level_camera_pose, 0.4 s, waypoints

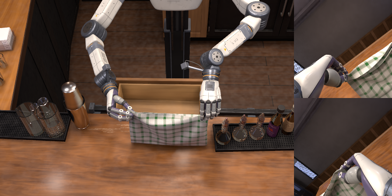R -144 1162 828, 85 8 -51, -51 -7 -86, 0, tips 17 41 125, 21 55 127, 5 51 126, -13 47 122, -28 49 109. L 137 1172 809, -6 89 -46, 12 46 88, 0, tips 15 -40 124, 23 -52 126, 4 -50 125, -12 -47 122, -28 -49 110. Base. Camera 2453, -5 79 61, 100 7 0
R464791457585508449449493414000t500500500i500500500m500500500r500500500l500500500 L534793452494589454512546588000t500500500i500500500m500500500r500500500l500500500 B500500500

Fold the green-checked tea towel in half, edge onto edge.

R464803463586508450453476415000t502531484i498476490m500491495 L534805457495591460512540591000t504470485i496519491m501507496l500499500
